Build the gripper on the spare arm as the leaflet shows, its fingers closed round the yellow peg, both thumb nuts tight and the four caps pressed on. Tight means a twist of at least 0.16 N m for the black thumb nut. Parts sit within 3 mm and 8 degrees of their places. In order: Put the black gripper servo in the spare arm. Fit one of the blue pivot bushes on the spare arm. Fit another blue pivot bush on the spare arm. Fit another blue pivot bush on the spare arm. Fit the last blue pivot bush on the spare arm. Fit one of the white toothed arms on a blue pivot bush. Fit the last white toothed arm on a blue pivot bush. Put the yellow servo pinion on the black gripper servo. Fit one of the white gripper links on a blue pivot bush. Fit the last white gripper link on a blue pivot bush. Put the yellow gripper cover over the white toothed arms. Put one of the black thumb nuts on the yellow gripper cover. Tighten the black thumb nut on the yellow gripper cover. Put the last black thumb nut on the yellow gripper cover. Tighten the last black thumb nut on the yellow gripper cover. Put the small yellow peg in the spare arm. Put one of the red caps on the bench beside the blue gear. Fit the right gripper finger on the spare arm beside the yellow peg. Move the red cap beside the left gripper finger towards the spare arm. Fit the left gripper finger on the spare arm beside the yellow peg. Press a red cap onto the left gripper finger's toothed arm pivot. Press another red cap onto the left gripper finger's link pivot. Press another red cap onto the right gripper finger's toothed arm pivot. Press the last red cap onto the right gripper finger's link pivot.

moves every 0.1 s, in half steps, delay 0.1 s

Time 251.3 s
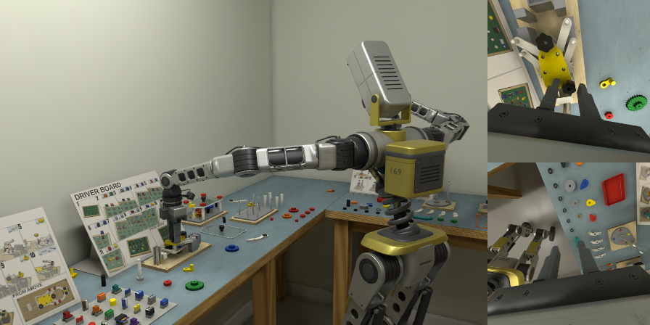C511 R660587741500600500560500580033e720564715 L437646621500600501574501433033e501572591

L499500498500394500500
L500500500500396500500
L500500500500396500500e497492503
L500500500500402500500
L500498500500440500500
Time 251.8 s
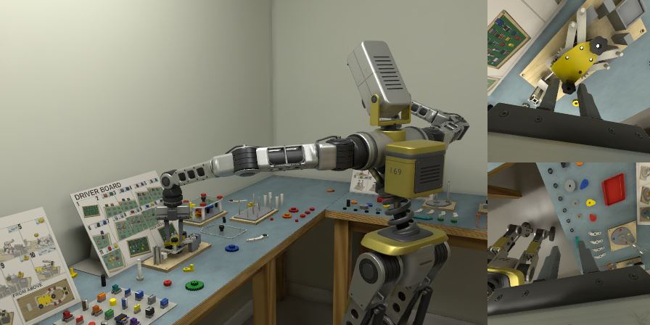C511 R660587741500600500560500580033e720564715 L437646620499600500595501531033e501571591

L502500501500480500500
hold
L500500500500500500467
hold
hold
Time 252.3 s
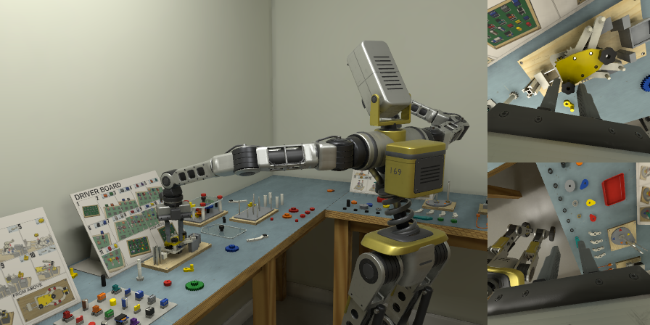C511 R660587741500600500560500580033e720564715 L437646620499600500594501534023e501571591

hold
L500500500500508500500
L500500500501546498500
L500500500500586500500
L500500500500602500500
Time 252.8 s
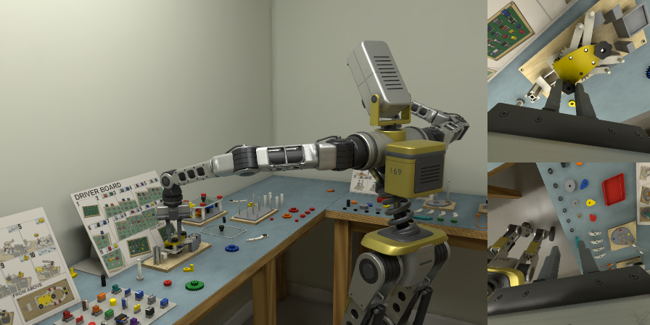C511 R660587741500600500560500580033e720564715 L437646620499600500600501500023e501571591

L500500500500604500500
L500502500500604500500
L500502500500606500500
L500502500500606500500
L500502500500604500500
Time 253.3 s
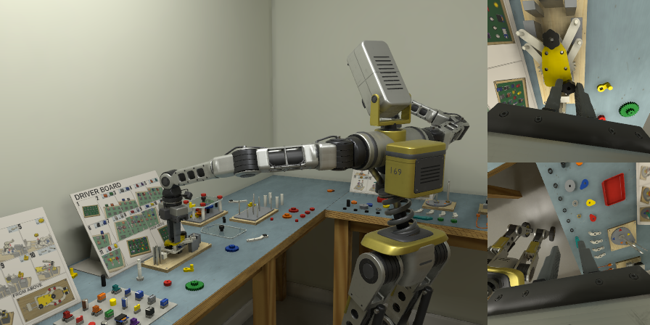C511 R660587740500600500560500580033e720564715 L437646620500600501554501416023e501573591

L498502499500606500500
L498502499500606500500
L498502499500604500500e498498506
L499502502500604500500
L499500502500606500500
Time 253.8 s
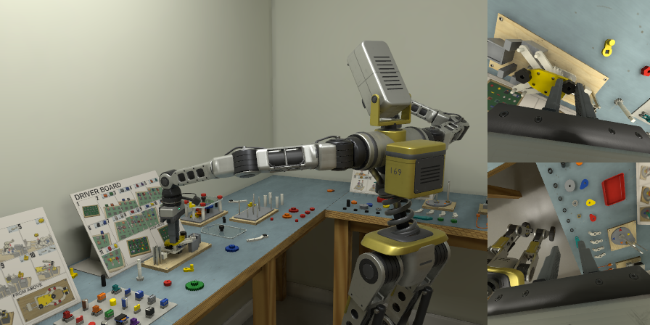C511 R660587740500600500560500580033e720564715 L437646620501600500449501414023e501573592

L498500501500606500500
L498500501502606501500
L499500502502606501500
L499500502500604500500
L499502502500604500500
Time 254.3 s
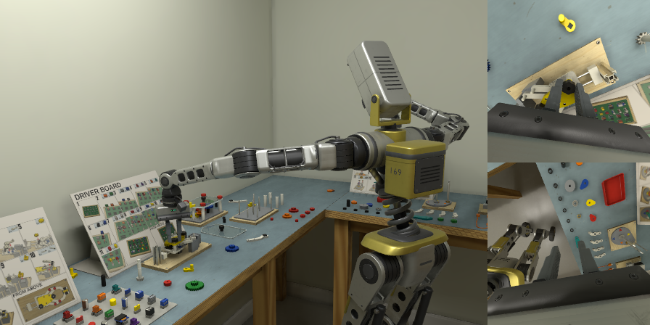C511 R660587740500600500560500580033e720564715 L437646620501600499401501488023e501574592

L499502502502606501500
L500500500502606501500
L499500502500606500500e500492500
L501500502500606500500
L501500502500604500500
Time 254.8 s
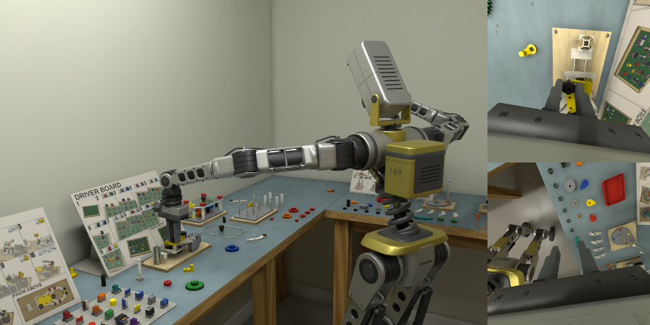C511 R660587740500600500560500580033e720564715 L437646620500600499437501578023e501573592

L501500502501604498500
L499500502501606498500
L499502502500598500515
L500502500500560500510
L500502500500522500500
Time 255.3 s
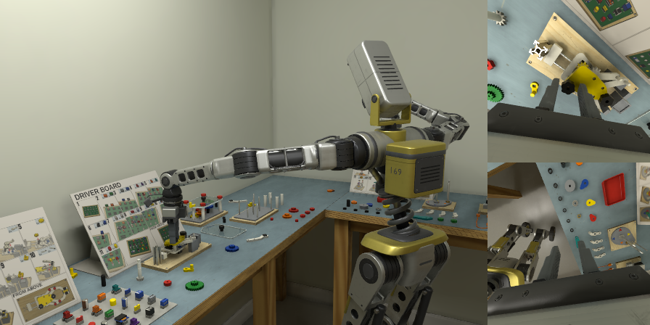C511 R660587741500600500560500580033e720564715 L437646621499600500518501598036e501574591

L501500498
hold
hold
hold
L500500500500454500500
L500500500500410500500
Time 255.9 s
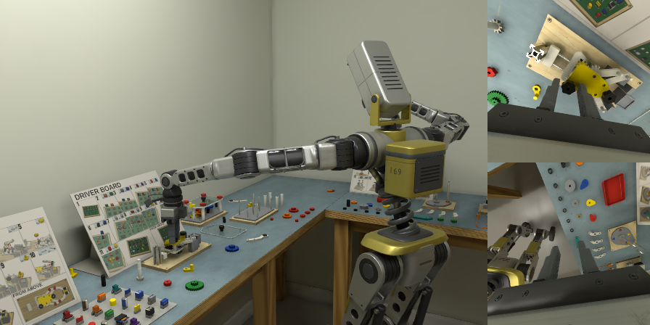C511 R660587741500600500560500580033e720564715 L437646620499600500515501599033e501574591

L500500500500396500500
L500500500500396500500
L502500501500396500500
L502500501500394500500
L500500500500394500500e499494504
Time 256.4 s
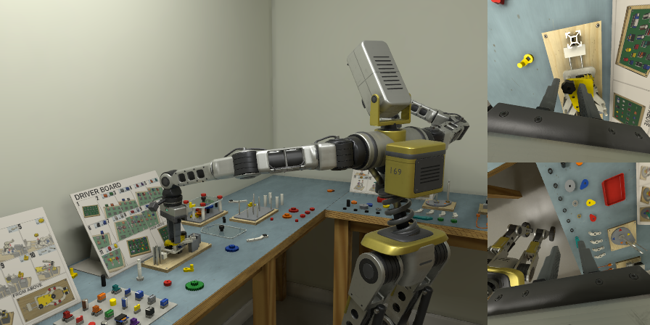C511 R660587741500600500560500580033e720564715 L438646620500600499425501567033e501574591

L500500500500396500500
L500498500500396500500
L499498498500394500500
L498500499502394501500
L500500500500396500500
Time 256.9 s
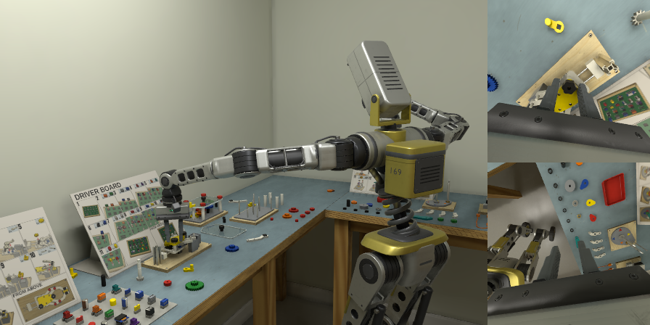C511 R660587741500600500560500580033e720564715 L437646620501600500404501472033e501573592

L500500500500396500500
L499500502500396500500
L498500499500396500500
L498500499500396500500e499492502
L500500500500394500500
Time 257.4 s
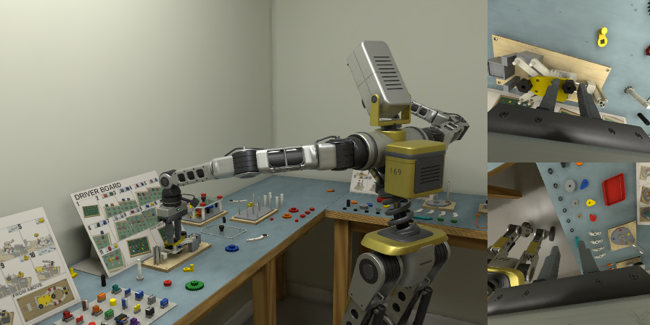C511 R660587741500600500560500580033e720564715 L437646620501600501472501404033e501573592

L502498501500394500500
L501500498500396500500
L500500500500396500500
L500502500500396500500
L500500500500394500500
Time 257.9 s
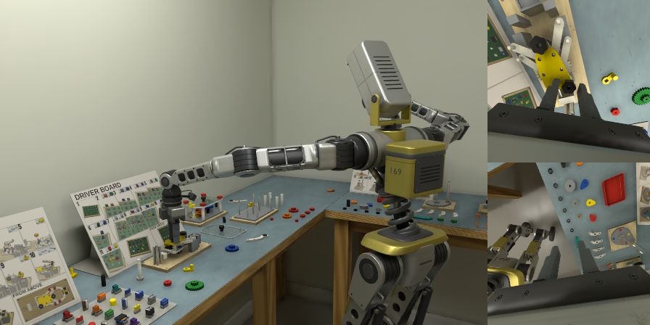C511 R660587741500600500560500580033e720564715 L437646620500600501566501425033e501572591

L502500501500394500500
L502500501500396500500
L500500500500396500500
L500500500500402500500e496494505
L500502500500440500500
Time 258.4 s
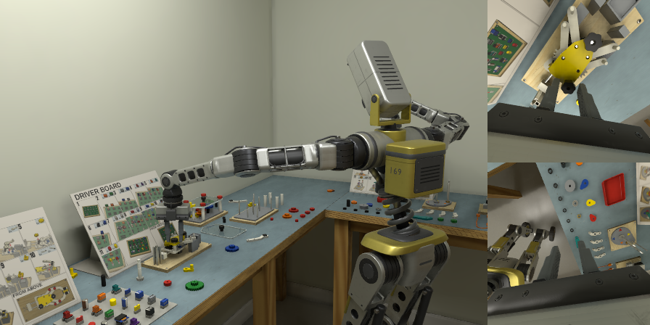C511 R660587741500600500560500580033e720564715 L437646620499600500599501515033e501572591

L499500502500480500500
L500500500
L500500500500500500467
hold
hold
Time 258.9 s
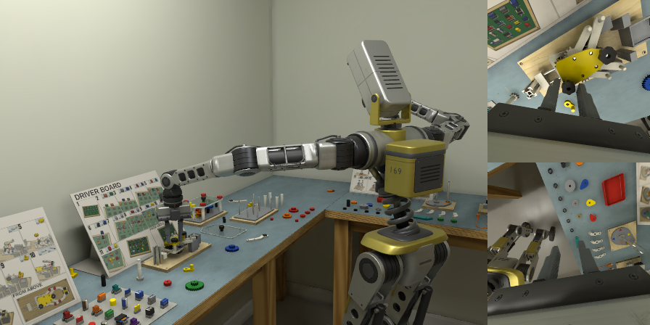C511 R660587741500600500560500580033e720564715 L437646620499600500594501533023e501571591

hold
L500500500500508500500
L500500500500546500500
L500500500500584500500
L500500500500600500500
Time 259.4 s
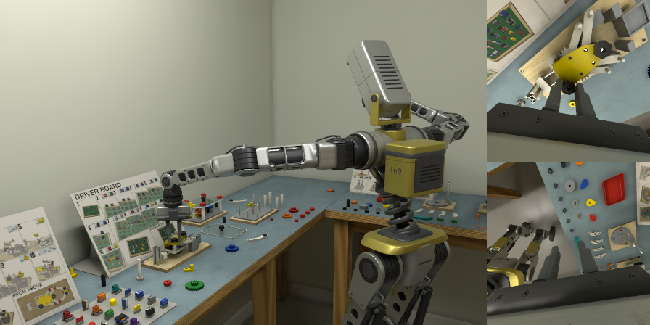C511 R660587741500600500560500580033e720564715 L437646620499600500600501499023e501572591

L500500500500604500500
L500500500500606500500
L500500500500606500500
L500500500498604499500
L500498500498604499500
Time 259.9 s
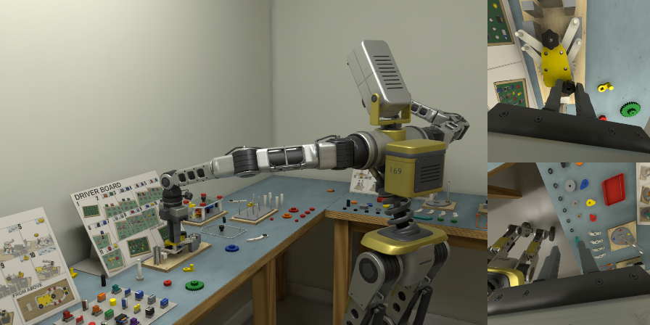C511 R660587741500600500560500580033e720564715 L437646620500600501553501415023e501573591

L500498500500604500500
L500500500500604500500
L500500500500606500500e499496504
L500498500500606500500
L502500501500604500500
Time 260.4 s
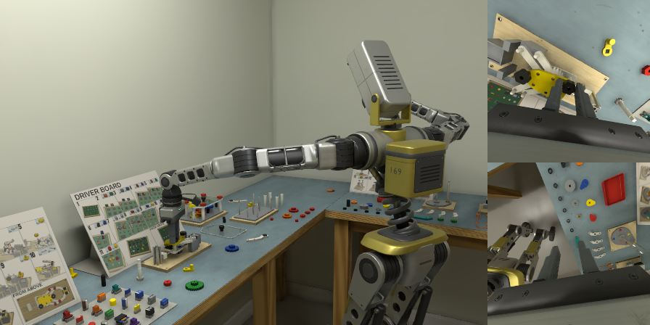C511 R660587741500600500560500580033e720564715 L437646620500600500457501410023e501573592

L502500501500604500500
L502500501500606500500
L501500502500606500500
L502500501500604500500
L502500501500604500500
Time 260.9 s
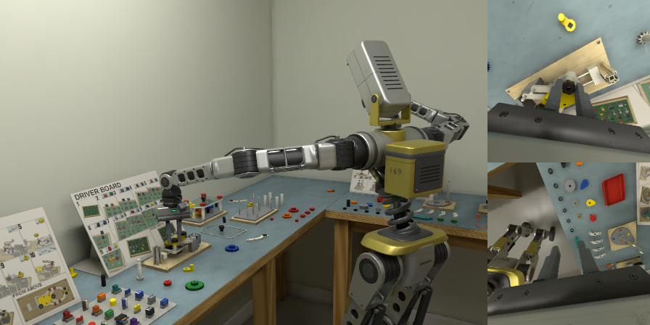C511 R660587740500600500560500580033e720564715 L437646620500600500401500488023e501573592

L502500501500606500500
L500500500500606500500
L499498502498604499500
L499498502498604499500e501492504
L501498502500606500500
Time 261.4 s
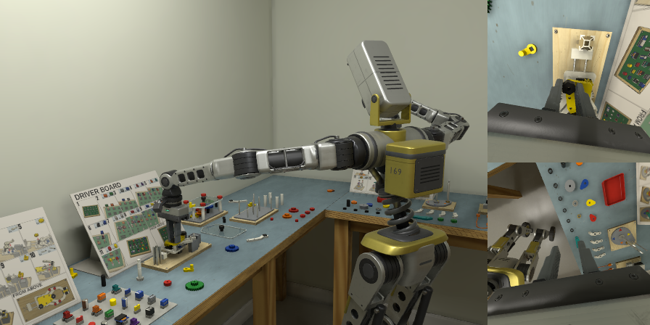C511 R660587740500600500560500580033e720564715 L437647620500600499437501577023e501573592

L501498502501606498500
L502498501501604498500
L500498500500596500515
L500498500500560500510
L500500500500522500500
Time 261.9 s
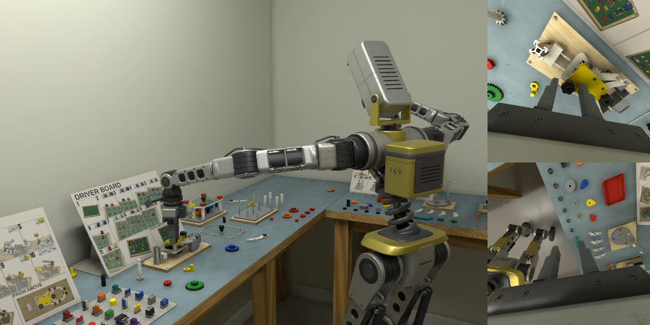C511 R660587741500600500560500580033e720564715 L437646620499600499519501598033e501574591

hold
hold
hold
L500500500500454500500
L500500500500410500500
L501498498500396500500
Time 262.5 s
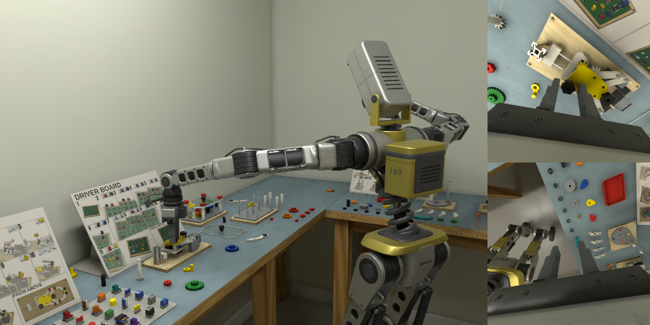C511 R660587741500600500560500580033e720564715 L437646621500600499485501599033e501574592

L501498498500394500500
L500500500500394500500
L500502500500396500500
L500502500500396500500
L502500501500396500500e497492503
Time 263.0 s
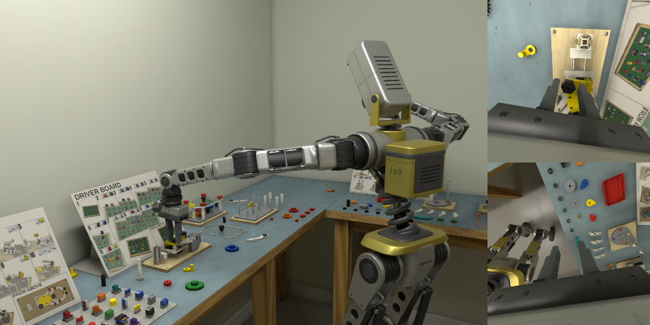C511 R660587741500600500560500580033e720564715 L437646620500600499409501540033e501574592

L502500501500396500500
L499500502500394500500
L500502500500394500500
L500500500500396500500
L498498499500396500500
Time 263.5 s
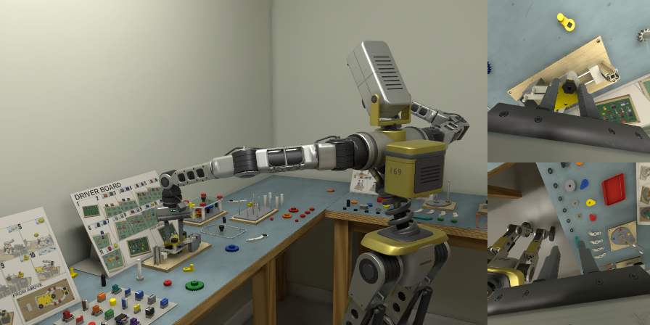C511 R660587741500600500560500580033e720564715 L438647621501600500417501444033e501573592

L500500500500396500500
L500500500500396500500
L500498500499394502500
L500500500499394502500
L500500500500396500500
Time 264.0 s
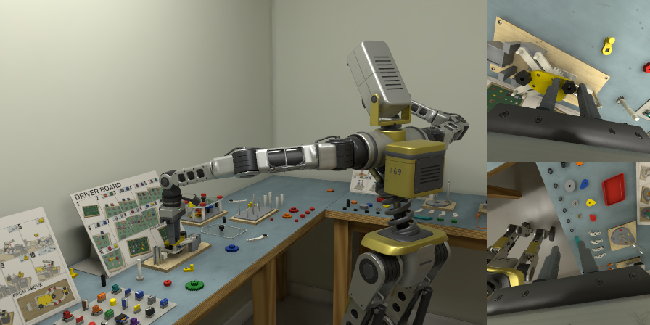C511 R660587741500600500560500580033e720564715 L437646620500600501503501400033e501573591

L500500500501396498500e499494504
L499502502500396500500
L500500500500394500500
L501500498500394500500
L501500498500396500500
